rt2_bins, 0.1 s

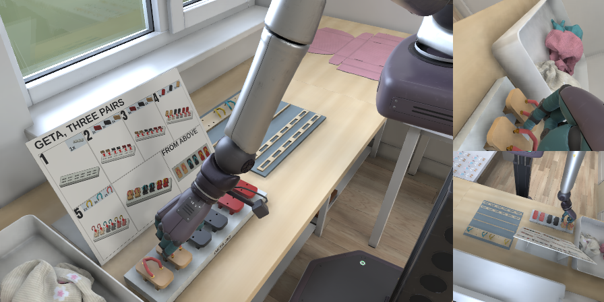R 407 472 72, 38 0 -93, 8 100 4, 18, tips 16 23 124, 15 68 126, 7 44 68, -10 41 60, -21 40 55. Base. Camera 58 839 703, 41 -67 -61, -85 -52 0

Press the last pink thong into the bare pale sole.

0 128 128 128 128 128 128 245 128 128 128 128 128 128 128 128 128 128 128 128 128 128 128 128 128 128
